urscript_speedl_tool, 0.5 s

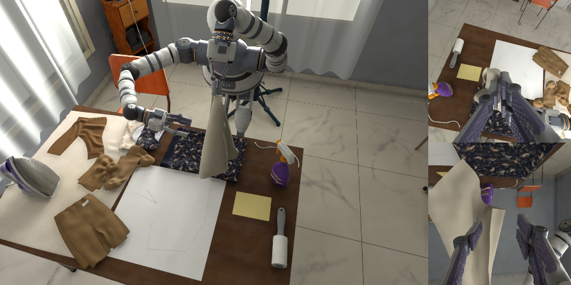R -149 869 772, 95 27 -17, 18 -2 98, 56. L -13 588 679, -15 81 -57, -99 -14 5, 2. Camera 1064, -3 78 62, 100 3 0

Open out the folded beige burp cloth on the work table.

speedl(in_tool([-0.022, -0.031, 0.145, -0.47, -0.15, -0.12]), a=5) # right
rq_move(135) # right
speedl(in_tool([0.000, 0.000, 0.000, 0.00, 0.00, 0.00]), a=5) # left
rq_move(255) # left
